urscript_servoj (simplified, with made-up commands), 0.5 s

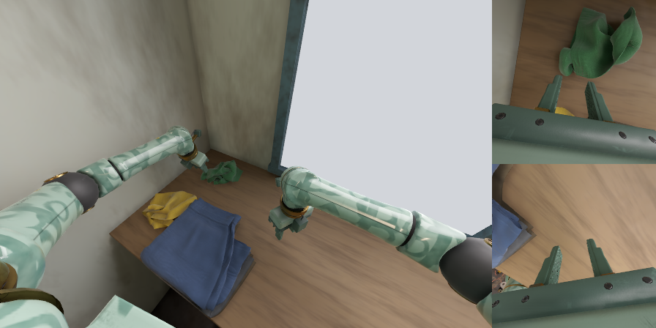R joints 70 10 -85 88 100 -109 63, 428 10 898, 0 0 -100, 75 -66 0, 40. L joints 53 48 -51 74 77 -78 30, 594 399 888, 37 1 -93, -18 -98 -8, 37. Torso joints 371. Base. Head 20 42. Camera 134 29 1414, 70 25 -67, 34 -94 0
right: servoj([1.2268, 0.1692, -1.4790, 1.5352, 1.7532, -1.9057, 1.1070])
right: rq_move(162)
left: servoj([0.9249, 0.8306, -0.8898, 1.2849, 1.3509, -1.3666, 0.5201])
left: rq_move(168)
set_torso([0.371])
set_base([0.000, 0.000, 0.0000])
set_head([0.3495, 0.7338])

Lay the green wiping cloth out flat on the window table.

left: servoj([0.8813, 0.8667, -0.8859, 1.3147, 1.3449, -1.2312, 0.1116])
set_head([0.3495, 0.7352])
